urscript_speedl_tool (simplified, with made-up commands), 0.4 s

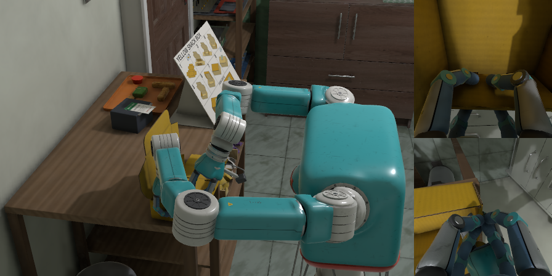R -47 857 1151, -43 88 -19, -77 -47 -43, 0, tips 0 -7 122, 11 0 122, 0 6 121, -11 0 121. L -120 921 1166, 0 100 0, 87 0 49, 10, tips 0 15 118, 17 0 119, 0 -9 119, -9 0 120. Base. Camera 953, -1 51 86, 100 2 0

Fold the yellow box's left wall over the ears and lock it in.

right: speedl(in_tool([0.000, 0.000, 0.000, 0.00, 0.00, 0.00]), a=5)
right: rq_move(250)
right: set_thumb([0.000, -0.006, 0.003])
right: set_index([0.000, 0.000, 0.004])
right: set_middle([0.000, 0.009, 0.007])
right: set_ring([0.001, 0.000, 0.005])
left: speedl(in_tool([0.000, 0.000, 0.000, 0.00, 0.00, 0.00]), a=5)
left: rq_move(255)
left: set_thumb([0.000, 0.000, 0.000])
left: set_index([0.000, 0.003, -0.002])
left: set_middle([0.003, 0.002, -0.001])
left: set_ring([0.001, 0.003, 0.003])
set_base([0.000, 0.000, 0.000])
